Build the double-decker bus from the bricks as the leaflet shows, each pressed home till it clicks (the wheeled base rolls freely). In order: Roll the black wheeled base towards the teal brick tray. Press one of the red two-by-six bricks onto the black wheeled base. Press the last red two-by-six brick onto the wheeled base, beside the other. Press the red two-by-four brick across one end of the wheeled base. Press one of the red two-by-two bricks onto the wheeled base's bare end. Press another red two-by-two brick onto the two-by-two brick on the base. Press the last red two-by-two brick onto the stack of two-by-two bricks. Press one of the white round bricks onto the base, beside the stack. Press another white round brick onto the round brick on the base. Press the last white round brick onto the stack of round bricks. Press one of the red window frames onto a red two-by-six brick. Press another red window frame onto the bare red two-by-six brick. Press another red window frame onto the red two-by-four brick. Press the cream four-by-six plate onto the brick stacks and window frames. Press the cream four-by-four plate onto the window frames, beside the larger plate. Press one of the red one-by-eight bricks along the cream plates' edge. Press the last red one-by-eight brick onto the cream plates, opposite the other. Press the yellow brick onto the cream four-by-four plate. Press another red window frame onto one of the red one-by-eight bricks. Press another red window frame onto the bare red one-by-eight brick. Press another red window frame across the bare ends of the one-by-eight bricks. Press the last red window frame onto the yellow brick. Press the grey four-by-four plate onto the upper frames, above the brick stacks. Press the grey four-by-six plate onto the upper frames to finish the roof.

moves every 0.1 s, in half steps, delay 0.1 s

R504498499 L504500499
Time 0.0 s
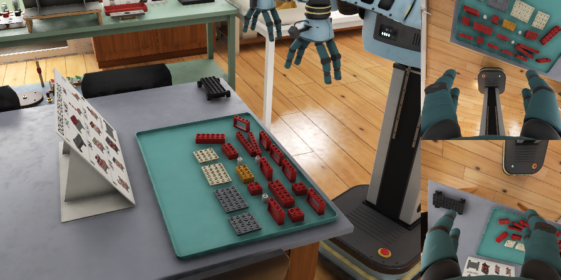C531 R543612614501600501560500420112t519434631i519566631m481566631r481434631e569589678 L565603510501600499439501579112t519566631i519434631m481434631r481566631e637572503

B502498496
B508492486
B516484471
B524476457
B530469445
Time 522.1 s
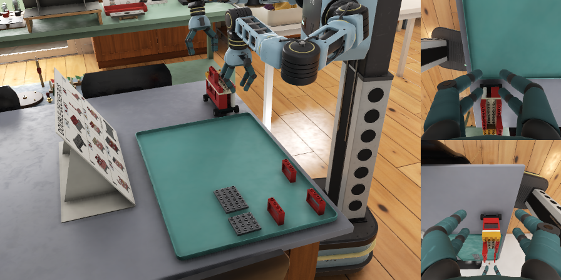C531 R491646668511594469595499530080t519452631i519548631m481548631r481452631e547608728 L522644575500600503405501470027t519522631i519478631m481478631r481522631e559598506

L553522383
L555524384
L555524384
L557524383
L557524383
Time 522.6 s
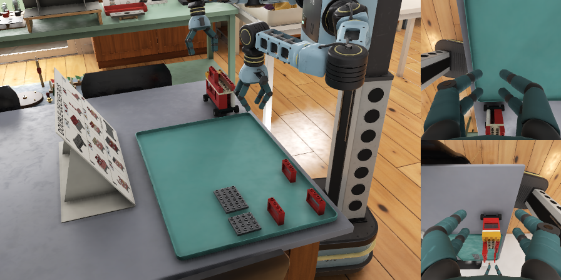C531 R491646668511594469595499530080t519452631i519548631m481548631r481452631e547608728 L532649552500600502404501471027t519522631i519478631m481478631r481522631e584595493

L556522385
L556524385
L556524385498502499500
L558524386e604468518
L557526388
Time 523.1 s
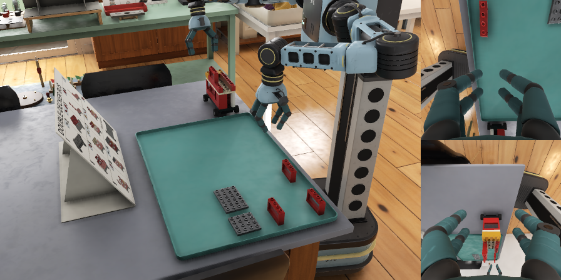C531 R491646668511594469595499530080t519452631i519548631m481548631r481452631e547608728 L543654528501600502404501471027t519522631i519478631m481478631r481522631e610588491

L556532391
L547542410
L538550430
L524548456
L513542477
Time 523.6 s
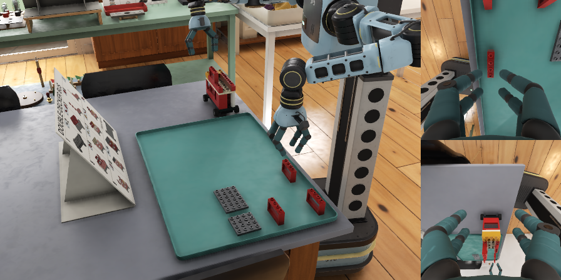C531 R491645668511594469595499530080t519452631i519548631m481548631r481452631e547608728 L553662508501600502404501472027t519522631i519478631m481478631r481522631e625583496

L506526492497500501500
L503514499
hold
hold
hold
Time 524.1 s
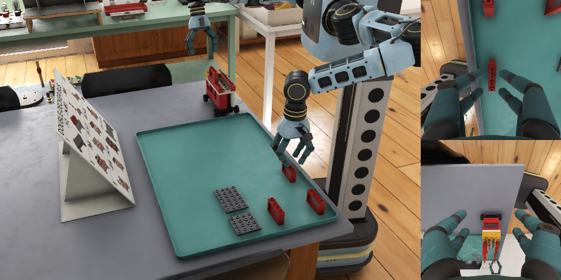C531 R491646668511594469595499530080t519452631i519548631m481548631r481452631e547608728 L554668505501600501404501472027t519522631i519478631m481478631r481522631e625582495

hold
hold
L501498503
L500498504
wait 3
L500514500498500499500
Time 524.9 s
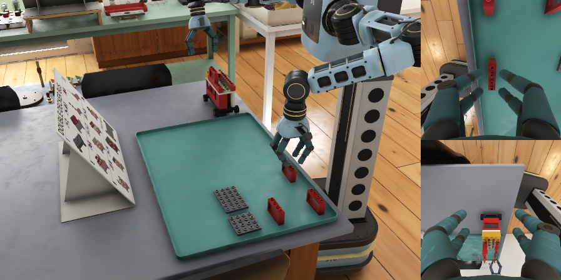C531 R491646668511594469595499530080t519452631i519548631m481548631r481452631e547608728 L554667505501600501404501472027t519522631i519478631m481478631r481522631e624582495

L498528499
L498534499
L500530500
hold
L502508501
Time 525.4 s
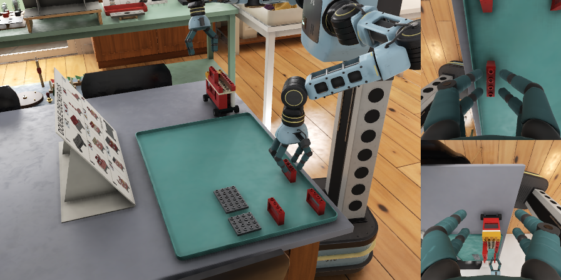C531 R491646668511594469595499530080t519452631i519548631m481548631r481452631e547608728 L554673505501600500404501472027t519522631i519478631m481478631r481522631e622583494

hold
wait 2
Lt500495500i500505500m500506500r500494500
hold
Li500505500m500506500r500494500
Lt500495500i500505500m500506500r500494500
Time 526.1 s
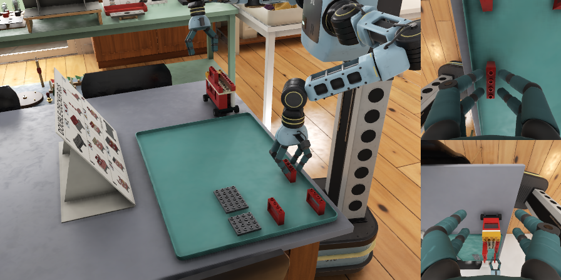C531 R491646668511594469595499530080t519452631i519548631m481548631r481452631e547608728 L554673505501600500404501472021t519518631i519481631m481482631r481518631e621584494

Li500505500m500506500r500494500
Lt500495500i500505500m500506500r500494500
Lt500499500i500502499m500503499r500498499
Lt500491496i500515493m500516492r500484492
Lt500482491i500528484m500529483r500471483
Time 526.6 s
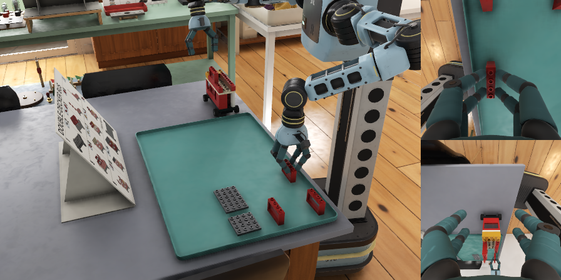C531 R491646668511594469595499530080t519452631i519548631m481548631r481452631e547608728 L554673505501600500404501472013t519514631i519485632m481486632r481514632e621584494

Lt500476486i500535477m500537475r500463475
Lt500477487m500536476r500464476
Lt499478488
Lr500465477
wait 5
L502478501
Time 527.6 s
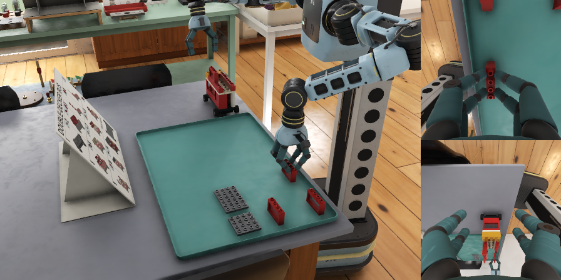C531 R491646668511594469595499530080t519452631i519548631m481548631r481452631e547608728 L554673505501600500404501472009t518512630i519487630m481487631r481512631e621584494

L502454501e519500506
L502418501
L501396503
L496386518
L490392537
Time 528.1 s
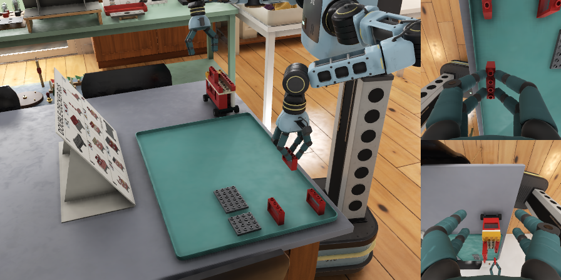C531 R491646668511594469595499530080t519452631i519548631m481548631r481452631e547608728 L554661505501600500404501472009t518512630i519487631m481487631r481512631e626583496

L478416569
L468440595
L464464613
L461476621501500498500
L462482623
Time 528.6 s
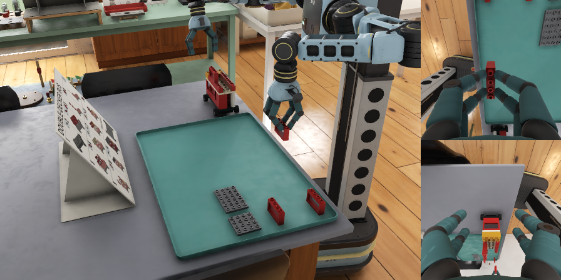C531 R491646668511594469595499530080t519452631i519548631m481548631r481452631e547608728 L548646521501600500404501472009t518512630i519487631m481487631r481512631e621584494

L460484627503500499500t501479489
L460484627
L460484627e353538506
L460484627
L458484626503500499500
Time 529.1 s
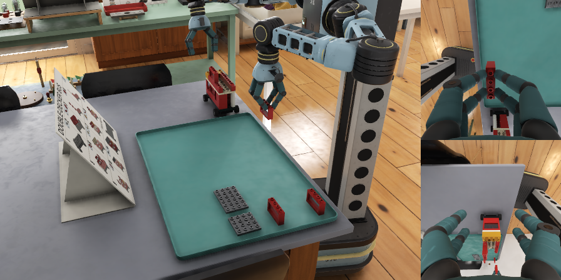C531 R491646668511594469595499530080t519452631i519548631m481548631r481452631e547608728 L540643546502600500404502472009t519512630i519487631m481488631r481512631e596592491

L459484624
L460482622
L463482621
L463480621502498501500
L464480622e387500589
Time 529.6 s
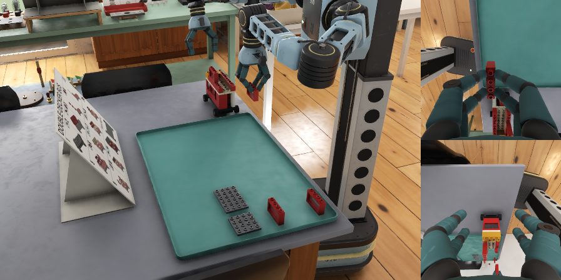C531 R491646668511594469595499530080t519452631i519548631m481548631r481452631e547608728 L531640571503600501404503472008t519512630i519487630m481488631r481512631e566597501

L464482622
L460482622
L458484622
L457484623e428476610
Re496504498 L460486622e440464609
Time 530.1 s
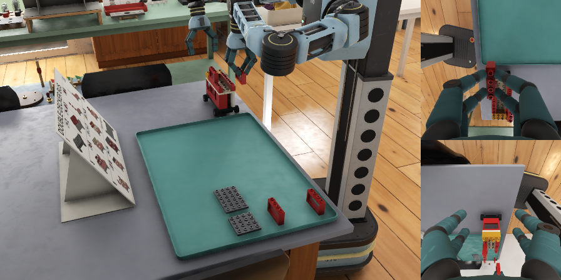C531 R491646668511594469595499530080t519452631i519548631m481548631r481452631e547608728 L523636595503600500404503471008t519512630i519487630m481488631r481512631e545597521

L458492622504500502500
L458502617
L464518598
L475536574
L486544542
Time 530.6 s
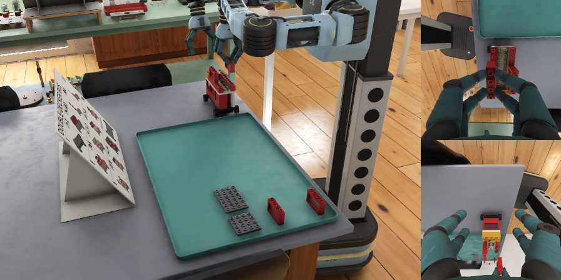C531 R491646669511594469595499530080t519452631i519548631m481548631r481452631e547608728 L515637619504600501404504471008t519512630i519487630m481488631r481512631e534592543

L494542519
L497530503
hold
hold
hold
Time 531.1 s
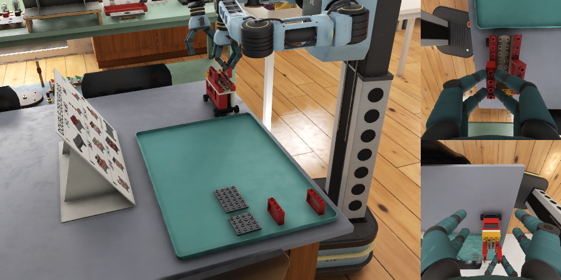C531 R491646668511594469595499530080t519452631i519548631m481548631r481452631e547608728 L513643623503600502404504471008t519512630i519487630m481488631r481512631e533595548

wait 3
L503498497
L502498495
hold
hold
Lt499480490m500536476
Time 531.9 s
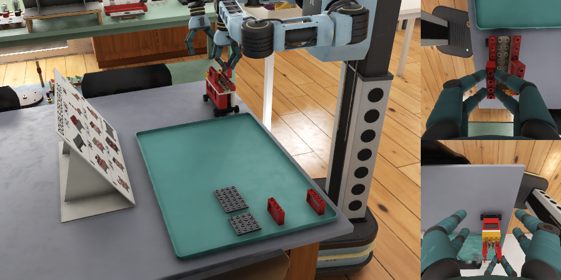C531 R491646669511594469595499530080t519452631i519548631m481548631r481452631e547608728 L513643623503600502404503471008t519512630i519487630m481488631r481512631e534595548

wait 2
L500502500
L498504499501498498500
L498504499
L499504497
L501504498500500500500
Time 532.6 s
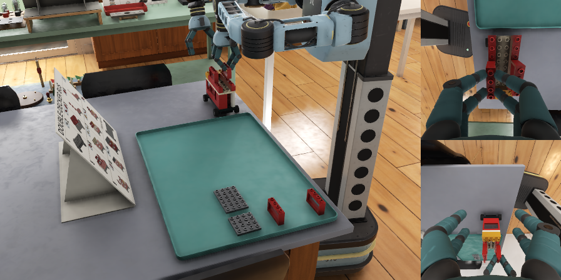C531 R491646669511594469595499530080t519452631i519548631m481548631r481452631e547608728 L512644623504600502405504470008t518512630i519487630m481488631r481512631e534595548

hold
L503502499
hold
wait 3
L502502496
L502506496
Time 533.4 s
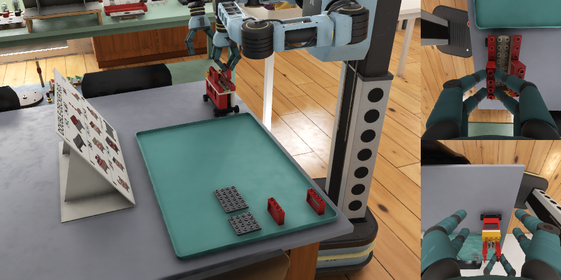C531 R491646669511594469595499530080t519452631i519548631m481548631r481452631e547608728 L512645623504600502405504470008t518512630i519487630m481488631r481512631e534596548

L502508496
Lt501480490i499534478m499536475r499465477
L501508498
L501506498
hold
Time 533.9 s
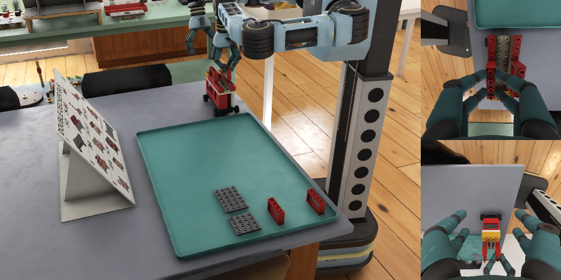C531 R491646669511594469595499530080t519452631i519548631m481548631r481452631e547608728 L512645623503600502405504470008t519512630i519487630m481488631r481512631e534596548

hold
hold
L501498498
L502496496
L502496496
L502496496
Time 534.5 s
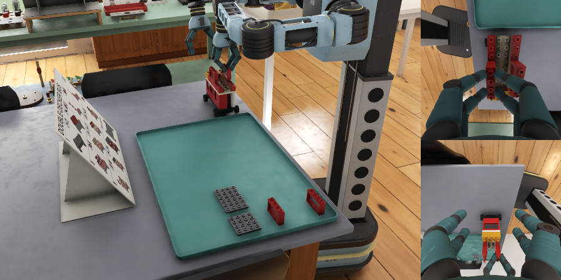C531 R491646669511594469595499530080t519452631i519548631m481548631r481452631e547608728 L512645623504600502405504470008t519512630i519487630m481488631r481512631e534596548

hold
hold
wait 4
L503500499
L503502499
hold
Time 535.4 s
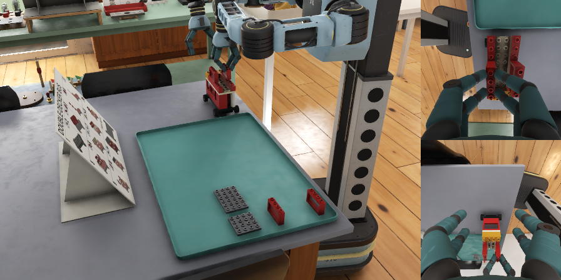C531 R491646669511594469595499530080t519452631i519548631m481548631r481452631e547608728 L512645622504600502405504470008t519512630i519487630m481488631r481512631e534596548

hold
L503502499
hold
L503502499
hold
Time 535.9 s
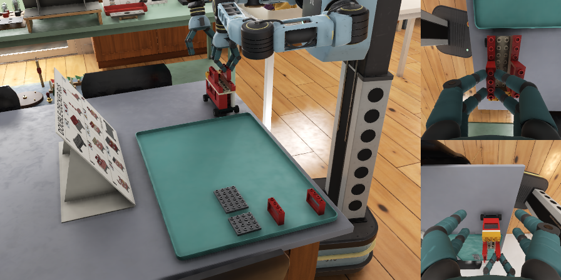C531 R491646669511594469595499530080t519452631i519548631m481548631r481452631e547608728 L512645622504600502405504470008t519512630i519487630m481488631r481512631e534596548

hold
L503504497
L503508497
L502512496
L501514498
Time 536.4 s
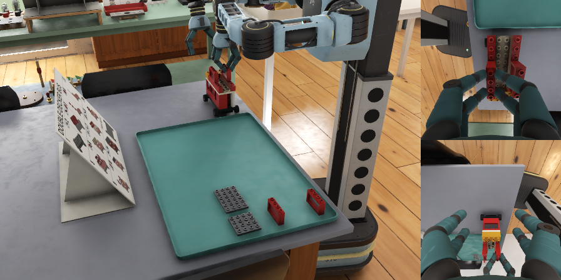C531 R491646669511594469595499530080t519452631i519548631m481548631r481452631e547608728 L512645622503600502405504470008t519512630i519487630m481488631r481512631e534596548

L501514498
L503512499
L503512497
L503514497
hold
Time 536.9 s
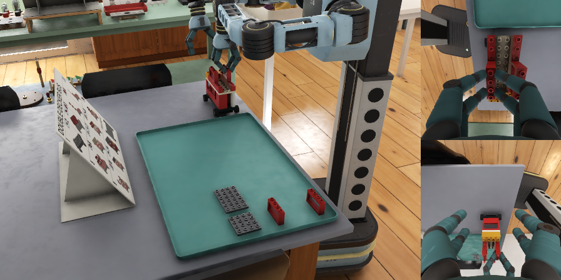C531 R491646669511594469595499530080t519452631i519548631m481548631r481452631e547608728 L512646623503600502405504470008t519512630i519487630m481488631r481512631e534596548

L501516498
hold
Lt499479488m500535477
hold
hold
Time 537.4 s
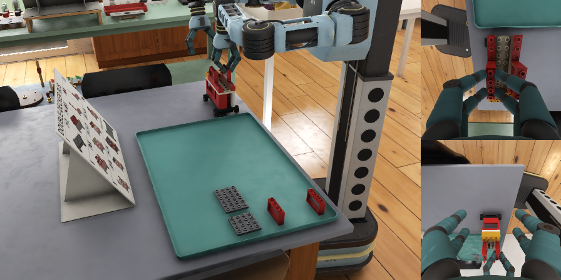C531 R491646669511594469595499530080t519452631i519548631m481548631r481452631e547608728 L512646623503600502405504470008t519512629i519487630m481488631r481512631e534596548

hold
L501502498
L502504496
L502502496
L502500496t500484492i500527485m500528484r500473484
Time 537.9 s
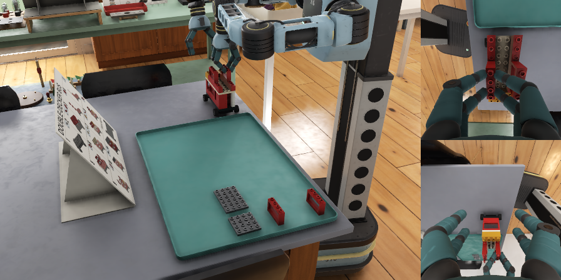C531 R491646669511594469595499530080t519452631i519548631m481548631r481452631e547608728 L512646623504600502405504470008t518512629i519487630m481488631r481512631e534596548

Lt500494498i500510496m500510496r500490496
Lt500501500i500499500m500499500r500501500
Lt500503500i500497500m500497500r500503500
Lt500504500i500496500m500496500r500504500
hold
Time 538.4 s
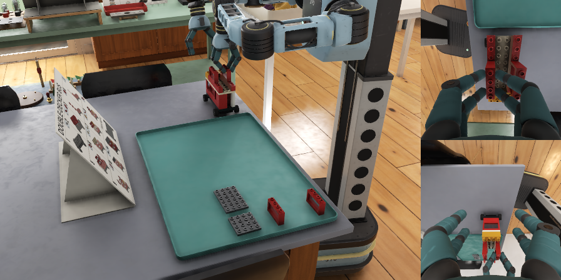C531 R491646669511594469595499530080t519452631i519548631m481548631r481452631e547608728 L512646623504600502405504470014t518514629i519484631m481484631r481515631e534596548

hold
Lt500501501m500497500r500503500
Lt500502501i500499500r500503500
Lt500503501i500498500
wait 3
Re499492497 L503478499
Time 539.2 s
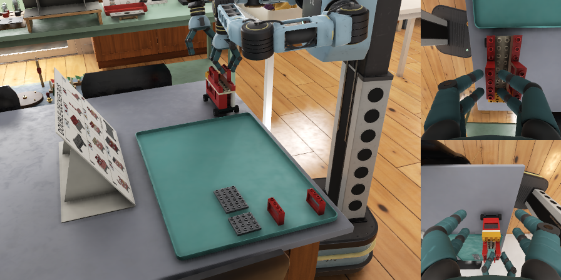C531 R491646669511594469595499530080t519452631i519548631m481548631r481452631e547608728 L512646622504600502405504470023t518519631i519480631m481480631r481520631e534596548

L505458494
L512442468
L523446436
L532464405
L541488385
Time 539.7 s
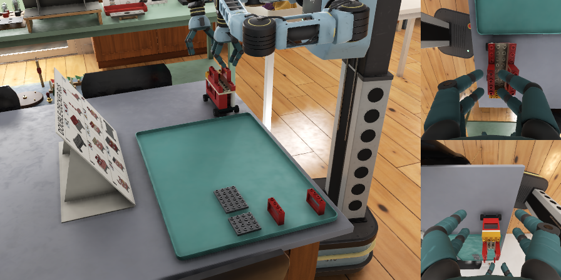C531 R491646669511594469595499530080t519452631i519548631m481548631r481452631e547607728 L514638617503600502405504470023t518519631i519480631m481480631r481520631e534592544

L543506375
L546514374
L546518374
L547518376
L547520376
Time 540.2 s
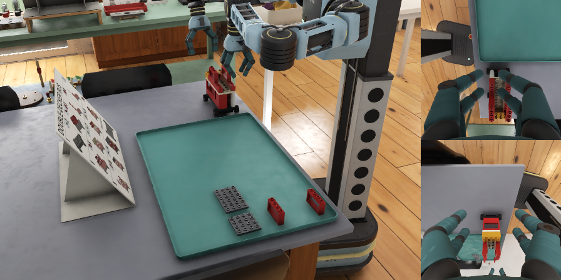C531 R491646669511594469595499530080t519452631i519548631m481548631r481452631e547607728 L522639593503600503405503470023t518519631i519480631m481480631r481520631e544593521

L545520376498498499500t500504500i500497500m500497499r500504500
L545518376m500497499
L546516374m500497500r500503500
L549516373
L550518371
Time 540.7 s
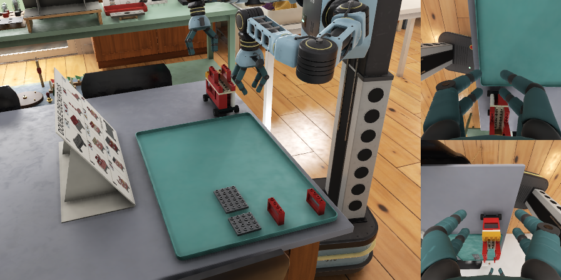C531 R491646668511594469595499530080t519452631i519548631m481548631r481452631e547607728 L531643568503600503405503469029t518523631i519477631m481477631r481523631e565594501

L549518373496498500500
R503498499t500505500i500494500m500495500r500505500 L546520374
R504500491 L545520376
R507500484t500505500m500495500 L548522375
R511502470t500505500i500495500m500495500r500505500 L549518373
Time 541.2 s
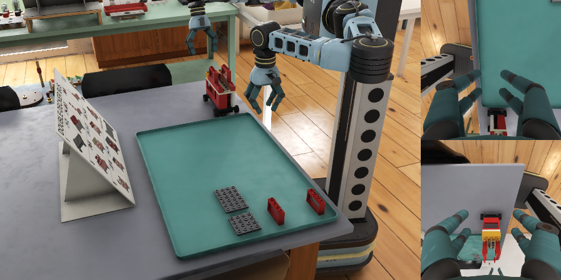C531 R491646668511594469595499530071t519456631i519543631m481544631r481456631e547607728 L540647543502600502405503469030t518523631i519477631m481477631r481523631e594591491

R515504461t500505500i500495500m500495500r500505500 L550514371e627474511
R518504455t500505500i500495500m500495500r500505500 L547514372497498501500
R520502452t500505500i500495500m500495500r500505500 L545518376
R518502451t500505500i500495500m500495500r500505500 L546522378
R519502449t500505500i500495500m500495500r500505500 L546522378e568484524
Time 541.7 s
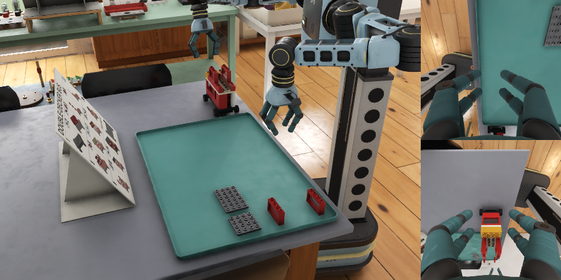C531 R494646659511594469595499530058t519463631i519537631m481538631r481462631e545609726 L549651517502600502405502468030t518523631i519477631m481477631r481523631e619585493

R518504451t500505500i500495500m500495500r500505500 L547522381
R519504449t500505500i500495500m500495500r500505500 L545520380499498502500
R518504451t500505500i500495500m500495500r500505500 L547520381
R516502450t500505500i500495500m500495500r500505500 L546520378497498501500e529498513
R516502450t500505500i500495500m500495500r500505500 L544522377
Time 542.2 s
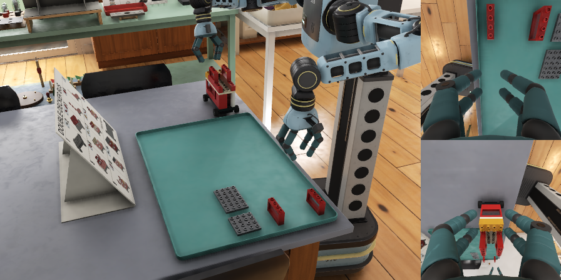C531 R497647649511595469595499530044t519470631i519531631m481531631r481469631e542611722 L558655493501600502406502467030t518523631i519477631m481477631r481523631e631582498

R518502451t500505500i500495500m500495500r500505500 L541528380
R516504455t500505500i500495500m500495500r500505500 L534538401
R515504463t500505500i500495500m500495500r500506500 L525544426
R512504474t500505500i500495500m500495500r500506500 L515546456
R509502484t500505500i500495500m500495500r500506500 L508540482
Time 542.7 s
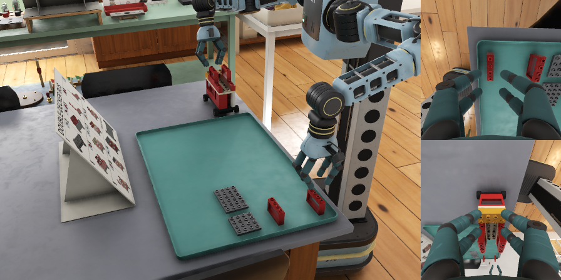C531 R500648640511594469595499530030t519478631i519524631m481525631r481476631e539612717 L565663472501600502406502467030t518523631i519477631m481477631r481523631e632582498

R506502492t500505500i500495500m500495500r500506500 L503528497
Rt500505500i500495500m500495500r500506500
Rt500505500i500495500m500495500r500506500
Rt500505500i500495500m500495500r500506500
Rt500505500i500495500m500495500r500506500
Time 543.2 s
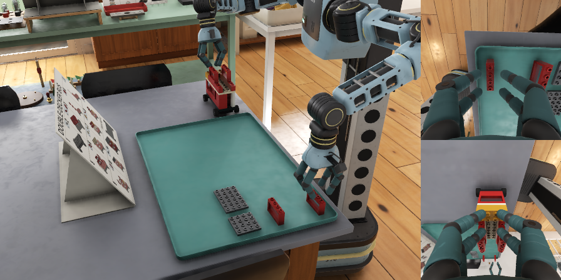C531 R501648638511594469595499530015t519485631i519517631m481518631r481484631e539612716 L565667470502600501406502467030t518523631i519477631m481477631r481523631e630583497

Rt500505500i500495500m500495500r500506500
Rt500505500i500495500m500495500r500506500
Rt500505500i500495500m500495500r500506500
R503498503t500505500i500495500m500495500r500506500 L500496504
R502498505t500504500i500495500m500495500
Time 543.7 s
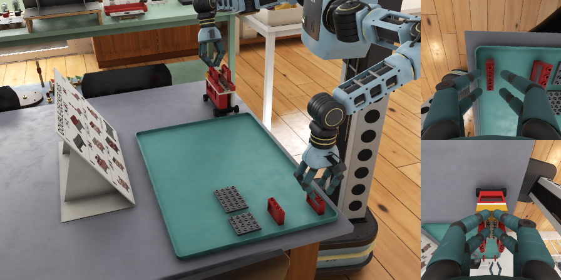C531 R501648638511594469595499530001t519493631i519510631m481511631r481492631e539613716 L565667470501600501406502467030t518523631i519477631m481477631r481523631e630583497

Ri500495500m500495500
Rt500502499i500498499m500498499r500503499
Rt500506497i500492496m500492496r500509496
Rt500510495i500486493m500486493r500515492
Rt500514493i500480489m500480489r500520488
Rm500481490 L503504503
Rm500481490r500519489 L504518502499498502500
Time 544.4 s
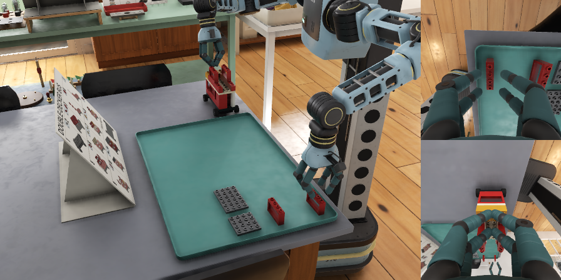C531 R501648638511594469595499530000t519496631i519507631m481507631r481496631e539612716 L565667471501600501406502467030t518523631i519477631m481477631r481523631e630583498

L504530502e495510498
L504532500
R502500501 L504526502
hold
hold
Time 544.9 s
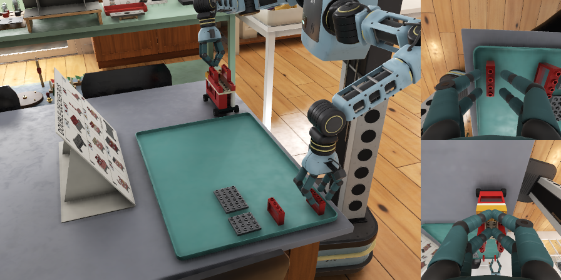C531 R501648638511594469595499530000t519497631i519507631m481507631r481496631e539613716 L565672470501600500406501466030t518523631i519477631m481477631r481523631e629584497

hold
L502500501
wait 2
L502500501
L502502501t500498500i500503500m500504500r500497500
Lt500496500i500504500m500505500r500495500
Li500504500m500505500
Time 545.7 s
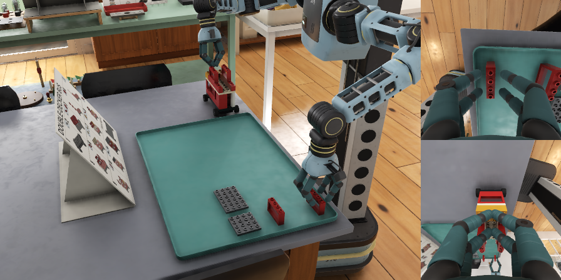C531 R501648638511594469595499530000t519497631i519507631m481507631r481496631e539613716 L566673470501600500406501466028t518522631i519478631m481478631r481522631e629584497

Lt500496500i500504500m500505500r500496500
Lt500496500i500504500m500505500r500496500
Li500504500m500505500r500496500
Lt500496500i500504500m500505500r500496500
Lt500496500i500504500m500505500r500496500
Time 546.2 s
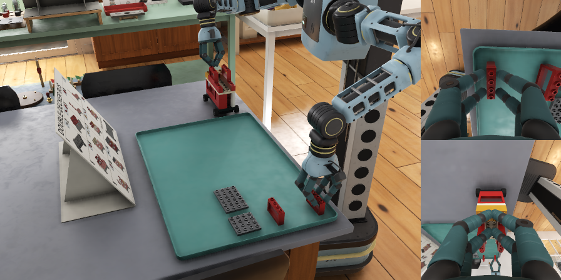C531 R501648638511594469595499530000t519497631i519507631m481507631r481496631e539613716 L566674470501600500406501466016t518517631i519484631m481485631r481516631e629584497

Li500504500m500501500r500501500
Lt500499500i500503499m500504498r500497499
Lt500490495i500517492m500519491r500482492
Lt500481490i500529483m500531482r500469483
Lt500477487i500534478m500535477r500464477
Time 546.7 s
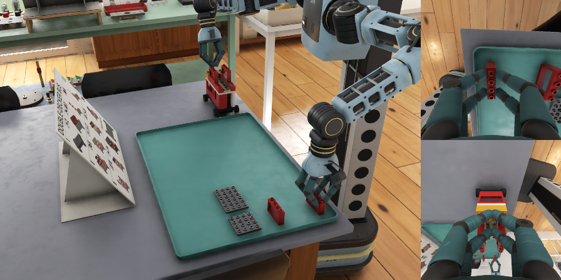C531 R501648638511594469595499530000t519497631i519507631m481507631r481496631e539613716 L566674470501600500406501466010t518514630i519487630m481488631r481514631e629584497

Lt500479489i500533479r500465478
hold
Lm500535477
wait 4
L501480503
L502460501
L504432502
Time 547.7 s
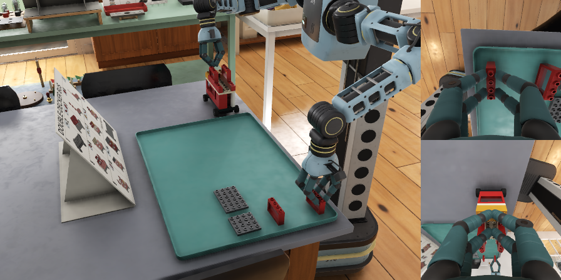C531 R501648638511594469595499530000t519497631i519507631m481507631r481496631e539613716 L566672470501600500406501466009t518512629i519487630m481488631r481513630e629584497

L502410505
L496402518e525492513
L486404535
L477424560500510500500
L470446581501522498500
